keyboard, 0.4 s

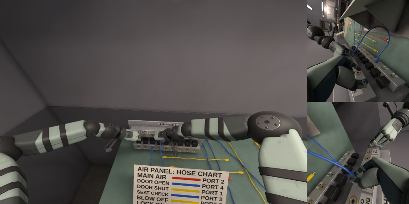R 44 564 385, 15 91 38, -97 5 25, 0, tips 14 30 105, 14 45 106, 6 38 52, -9 36 47. L -109 541 378, 5 86 50, -99 0 10, 16, tips 12 -19 104, 13 -60 106, 5 -36 62, -9 -34 55. Base. Camera 1593, 0 58 82, 100 0 0

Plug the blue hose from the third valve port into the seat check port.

R> f1 w3 L> x1
